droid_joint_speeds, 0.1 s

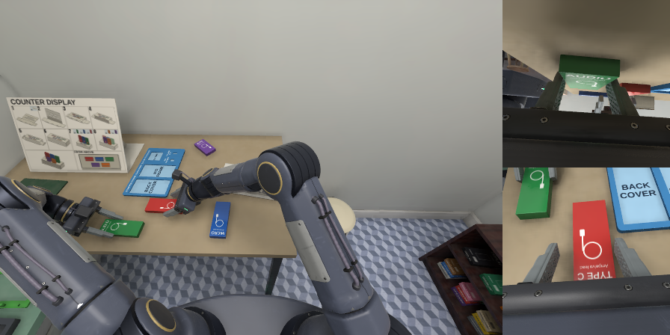R joints -39 69 -3 78 70 28 67, 449 303 836, 2 79 -62, 100 -2 0, 71. L joints 48 48 -13 65 24 97 26, 366 477 819, -3 -79 -61, 100 -4 0, 52. Torso joints 453. Base. Head 2 47. Camera 52 5 1466, 68 2 -73, 3 -100 0

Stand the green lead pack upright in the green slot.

[0.00, 0.10, -0.03, -0.14, -0.02, 0.01, 0.06, 0.38, 0.00, 0.00, 0.00, 0.00, 0.00, 0.00, 0.00, 0.58, 0.000, 0.000, 0.000, 0.00, 0.00, 0.00]
